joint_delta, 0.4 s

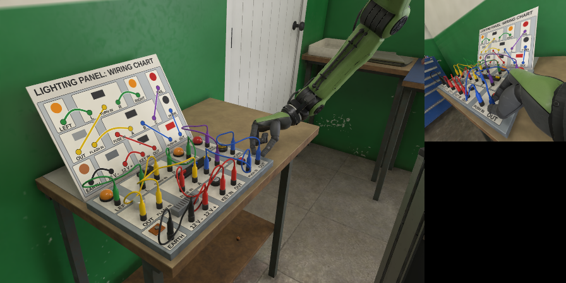R joints -37 32 67 33 87, 234 -368 876, 49 57 -66, 80 -59 9, 3, tips 18 33 124, 16 59 126, 7 45 63, -10 43 55. Torso joints 933. Camera 616 352 1332, -28 -84 -47, -95 32 1

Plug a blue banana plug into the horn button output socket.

R499500501499500508t499495500i499507499m500499505r500499505
